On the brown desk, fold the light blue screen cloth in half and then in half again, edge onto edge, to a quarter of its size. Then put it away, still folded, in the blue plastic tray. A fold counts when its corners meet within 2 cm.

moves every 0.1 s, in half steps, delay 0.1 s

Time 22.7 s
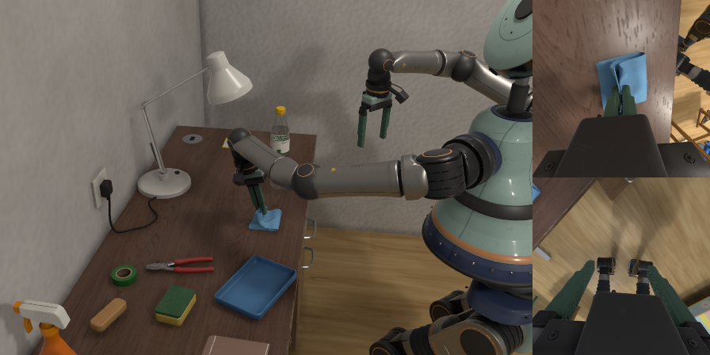C531 R580689608501600501579499561080e644641636 L501735585525597495595474483003e530677532

L496516500
hold
L500500500
L500496500
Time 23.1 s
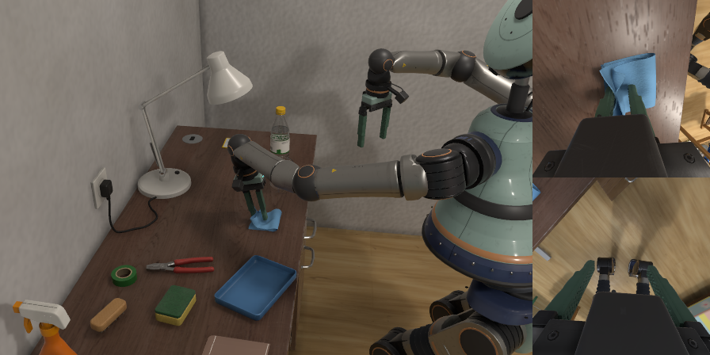C531 R580689608501600501579499561080e644641636 L500739585524597495596476483020e531678533

L496486502
L492472502
L490462502
L492462502500500502500
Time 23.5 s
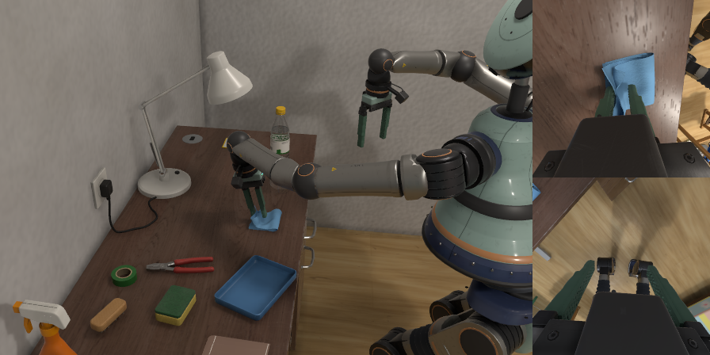C531 R580689608501600501579499561080e644641636 L499736586524597496596476483020e531677534

L502480500502498514500
L512496498504496524500e484508432
L516504496506494528500
L516522498504494524500
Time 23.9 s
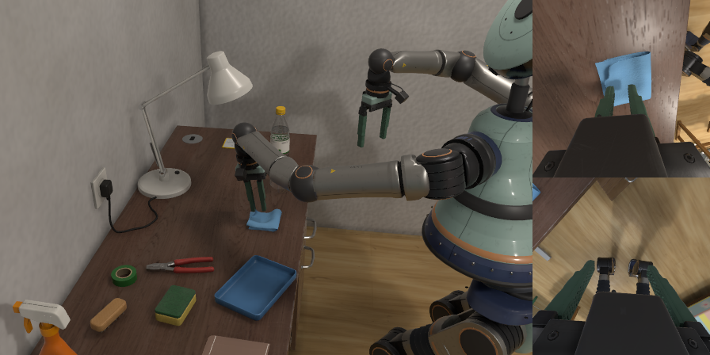C531 R580689608501600501579499561080e644641636 L499732585514599497598486484020e529676526

L512544498502498518500
L506544498502500508500
L502534498
L500518500
